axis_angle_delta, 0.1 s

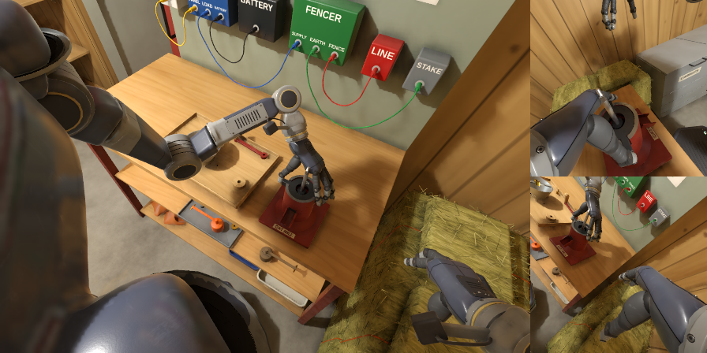R 411 -331 263, 0 0 -100, 77 64 0, 96, tips 15 -12 123, 21 106 124, 4 106 125, -13 107 122, -28 104 102. L 463 -2 142, -34 -16 -93, -28 96 -6, 96, tips 15 11 122, 23 -114 121, 3 -117 122, -15 -131 109, -31 -109 99. Base. Camera 128 -234 732, 39 44 -81, 79 -62 5

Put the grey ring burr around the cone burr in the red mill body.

right position: 0.0 0.0 0.0
left position: 0.1 0.1 -0.5; rotation: -0.14 -0.98 0.15 0.1; thumb: -0.1 -2.7 0.4; index: 0.0 -0.3 -0.2; middle: 0.2 2.9 0.4; little: 0.0 -0.1 -0.1
base: 0.0 0.0 0.0
